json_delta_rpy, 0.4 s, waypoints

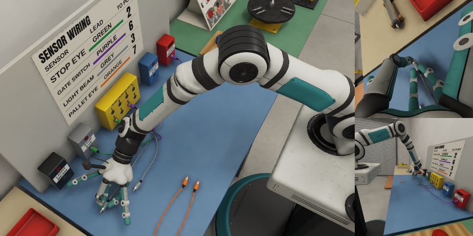R 570 459 46, 0 76 -65, 0 -65 -76, 19, tips 0 -16 146, 113 -36 129, 12 14 147, -11 14 147, -106 -34 135. Base. Camera 207 618 958, 30 -49 -82, -86 -51 -1

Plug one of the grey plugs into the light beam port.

{"arm": {"position": {"x": 2.2, "y": 42.4, "z": -0.7}, "rotation": {"roll": 0.1, "pitch": 0.0, "yaw": -0.1}, "grip": 0.02, "index": {"index_x": 0.1, "index_y": 0.1, "index_z": -0.1}, "middle": {"middle_x": -17.5, "middle_y": -5.0, "middle_z": -8.0}, "ring": {"ring_x": 16.6, "ring_y": -4.4, "ring_z": -7.0}, "little": {"little_x": -3.3, "little_y": -1.4, "little_z": -3.1}}}
